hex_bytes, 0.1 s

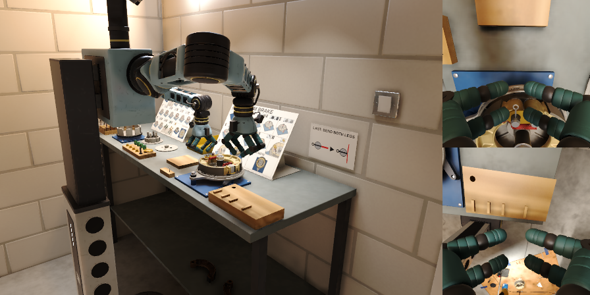R 67 327 979, 0 100 0, 70 0 -71, 20, tips 19 -18 109, 19 18 109, -19 18 108, -19 -18 109. L -83 440 1375, -1 100 1, 80 0 60, 16, tips 19 16 109, 19 -16 109, -19 -16 109, -19 16 109. Base. Camera 527, 0 29 96, 100 0 0

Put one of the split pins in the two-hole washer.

800800800800800800D3280080080080080080080080080080080080086E7F77CF800800800DB1800800800800800800800800800800800800800800800
